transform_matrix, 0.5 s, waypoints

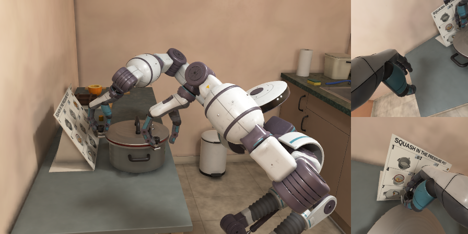R 804 -319 176, -1 -1 -100, 69 -73 0, 29, tips 19 31 153, 35 80 155, 9 82 154. L 698 119 279, 1 0 -100, -97 26 -1, 47, tips 22 -24 153, 34 -91 155, 9 -91 154. Base. Camera 1144 1121 762, -41 -84 -34, -90 43 4
right matrix: 0.726 0.687 -0.010 0.804 0.687 -0.726 -0.005 -0.319 -0.011 -0.004 -1.000 0.176; gripper: 0.029; thumb: 0.019 0.031 0.153; index: 0.035 0.080 0.155; middle: 0.009 0.082 0.154
left matrix: -0.260 -0.966 0.006 0.698 -0.966 0.260 0.000 0.119 -0.002 -0.005 -1.000 0.279; gripper: 0.047; thumb: 0.022 -0.024 0.153; index: 0.034 -0.091 0.155; middle: 0.009 -0.091 0.154
base: 0.000 0.000 0.000

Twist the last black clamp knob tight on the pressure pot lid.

right matrix: -0.121 0.993 -0.001 0.803 0.993 0.121 0.003 -0.319 0.003 -0.001 -1.000 0.176; gripper: 0.040; thumb: 0.021 0.027 0.153; index: 0.033 0.088 0.155; middle: 0.009 0.088 0.154
left matrix: -0.260 -0.966 0.006 0.699 -0.966 0.260 0.001 0.119 -0.003 -0.005 -1.000 0.279; thumb: 0.021 -0.024 0.153; index: 0.034 -0.092 0.155; middle: 0.009 -0.092 0.154
